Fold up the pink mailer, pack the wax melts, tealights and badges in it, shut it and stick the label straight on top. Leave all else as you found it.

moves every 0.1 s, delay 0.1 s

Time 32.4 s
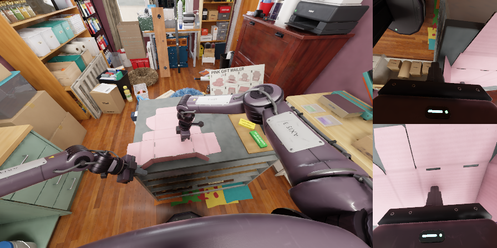C550 R496663354490599499517501402000e557559315 L451660304557582510483500599000e375563243 E491549

L486497530
L491492531e507496521
L500489532
L511489532
L520491529
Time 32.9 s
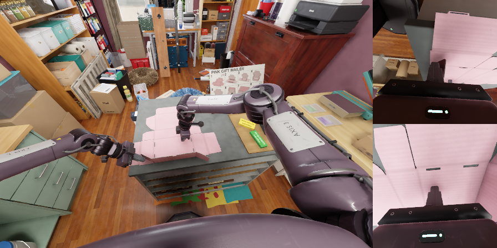C550 R496662354490599499517501401000e557558315 L447656320557582510483500599000e378562252 E491549

L527494523
L530499515
L531503506
L529505499
L527507491
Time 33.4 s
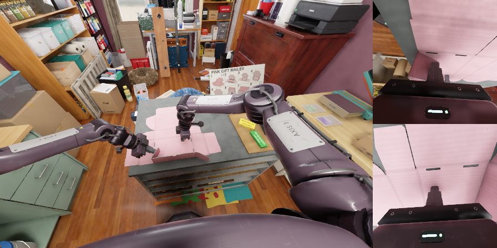C550 R496662354490599499517501401000e556558315 L461655329557582510483500599000e385564264 E491549

L523509486e505505505
L518509483
L512507484
L505504490
L500501496499500501500
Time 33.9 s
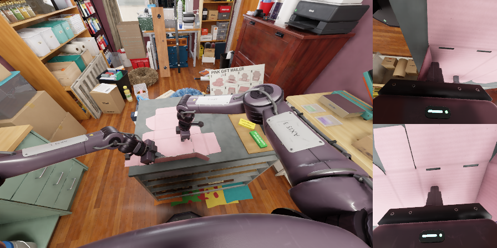C550 R496663353490599499517501402000e556559315 L471659323557582511482499598000e387568265 E491549

L490494510498501506500
L478485524497502512500
L472480531497502514500
L470483531497502514500
L468490531497502514500e522481524
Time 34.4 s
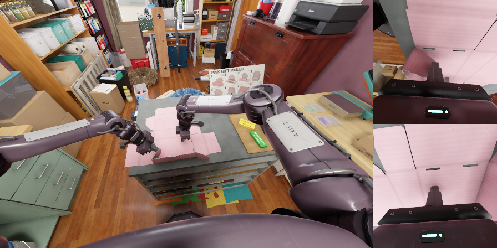C550 R496663354490599499517501402000e556559315 L461653333542590506485500599000e390562271 E491549

L466497530497502514500e526483525
L464502529497502514500
L463505527498502515500
L463507526498502515500
L464509525498501514500
